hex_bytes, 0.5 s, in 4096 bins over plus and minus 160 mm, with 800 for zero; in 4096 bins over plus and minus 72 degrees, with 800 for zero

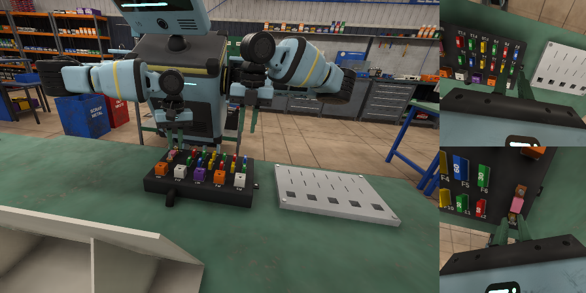R -134 299 596, 0 100 0, -94 0 -35, 19. L 91 200 538, 0 100 0, 99 0 -17, 21. Base. Camera 371, 2 44 90, 100 -6 0

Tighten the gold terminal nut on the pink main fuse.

8008008007FD7FF889E9E800800800800800800D0A800800800
